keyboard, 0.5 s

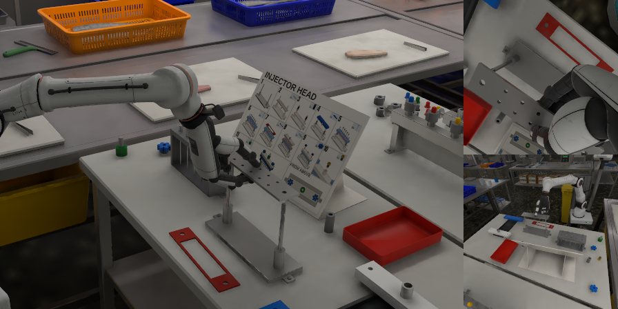R 79 747 1381, 81 38 44, -28 92 -27, 1, tips 22 60 174, 33 84 178, 10 82 178, -15 61 80, -31 60 72. Base. Camera 1811, 2 46 89, 100 -4 0

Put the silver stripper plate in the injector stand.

> d3 f10 s7 x1
